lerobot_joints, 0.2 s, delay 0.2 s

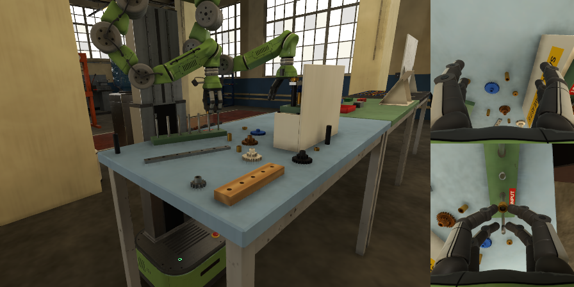R joints -63 -37 63 90 114 155 18, 215 66 977, 0 0 -100, -93 36 0, 14, tips 19 -14 147, 18 16 146, -18 13 146, -18 -13 146. L joints 28 -30 81 62 118 150 -89, 405 368 1013, 0 0 -100, 100 1 0, 126, tips 18 74 147, 18 -74 147, -18 -74 147, -18 74 147. Torso joints 813. Base. Camera 965 -683 1118, -68 68 -27, 72 70 -3
{"right_j1.pos": -62.9, "right_j2.pos": -37.4, "right_j3.pos": 63.1, "right_j4.pos": 89.8, "right_j5.pos": 114.2, "right_j6.pos": 154.8, "right_j7.pos": 18.3, "right_grip.pos": 11, "right_thumb_x.pos": 18.6, "right_thumb_y.pos": -13.9, "right_thumb_z.pos": 147.1, "right_index_x.pos": 18.4, "right_index_y.pos": 16.4, "right_index_z.pos": 146.4, "right_middle_x.pos": -18.4, "right_middle_y.pos": 13.3, "right_middle_z.pos": 146.1, "right_ring_x.pos": -18.4, "right_ring_y.pos": -13.0, "right_ring_z.pos": 146.1, "left_j1.pos": 27.6, "left_j2.pos": -29.5, "left_j3.pos": 81.1, "left_j4.pos": 62.0, "left_j5.pos": 118.3, "left_j6.pos": 149.7, "left_j7.pos": -88.8, "left_grip.pos": 100, "left_thumb_x.pos": 18.4, "left_thumb_y.pos": 74.0, "left_thumb_z.pos": 146.6, "left_index_x.pos": 18.4, "left_index_y.pos": -74.1, "left_index_z.pos": 146.5, "left_middle_x.pos": -18.4, "left_middle_y.pos": -74.1, "left_middle_z.pos": 146.5, "left_ring_x.pos": -18.4, "left_ring_y.pos": 74.1, "left_ring_z.pos": 146.5, "t1.pos": 812.7, "forward.pos": 0.0, "left.pos": 0.0, "turn_left.pos": 0.0}

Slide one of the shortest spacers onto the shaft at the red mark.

{"right_j1.pos": -62.7, "right_j2.pos": -34.6, "right_j3.pos": 56.3, "right_j4.pos": 92.3, "right_j5.pos": 117.8, "right_j6.pos": 150.5, "right_j7.pos": 21.9, "right_grip.pos": 9, "right_thumb_x.pos": 18.6, "right_thumb_y.pos": -12.9, "right_thumb_z.pos": 146.1, "right_index_x.pos": 18.4, "right_index_y.pos": 14.2, "right_index_z.pos": 146.3, "right_middle_x.pos": -18.4, "right_middle_y.pos": 12.6, "right_middle_z.pos": 146.2, "right_ring_x.pos": -18.4, "right_ring_y.pos": -12.3, "right_ring_z.pos": 146.2, "left_j1.pos": 27.6, "left_j2.pos": -29.5, "left_j3.pos": 81.1, "left_j4.pos": 61.9, "left_j5.pos": 118.3, "left_j6.pos": 149.7, "left_j7.pos": -88.8, "left_grip.pos": 100, "left_thumb_x.pos": 18.4, "left_thumb_y.pos": 74.0, "left_thumb_z.pos": 146.6, "left_index_x.pos": 18.4, "left_index_y.pos": -74.1, "left_index_z.pos": 146.5, "left_middle_x.pos": -18.4, "left_middle_y.pos": -74.1, "left_middle_z.pos": 146.5, "left_ring_x.pos": -18.4, "left_ring_y.pos": 74.1, "left_ring_z.pos": 146.5, "t1.pos": 812.6, "forward.pos": 0.0, "left.pos": 0.0, "turn_left.pos": 0.0}
